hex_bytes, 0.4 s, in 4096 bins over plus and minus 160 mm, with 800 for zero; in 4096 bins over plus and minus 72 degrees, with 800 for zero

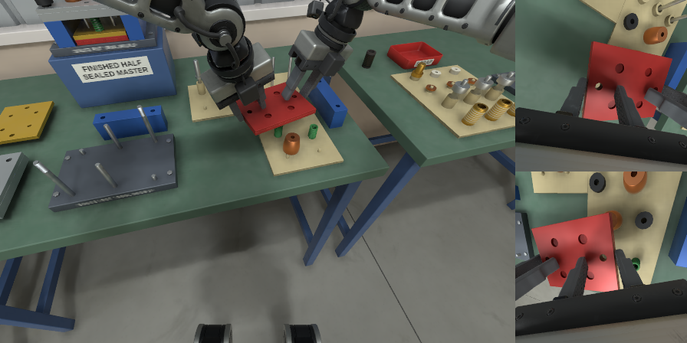R 85 303 456, -37 93 4, 81 30 51, 43. L -15 305 404, 17 92 34, 87 -31 38, 43. Base. Head 0 52. Camera 417, 0 79 62, 100 0 0

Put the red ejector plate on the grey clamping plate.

8804F7AEA86F75A62FA2570B42780F8718A762FA24800800800800800
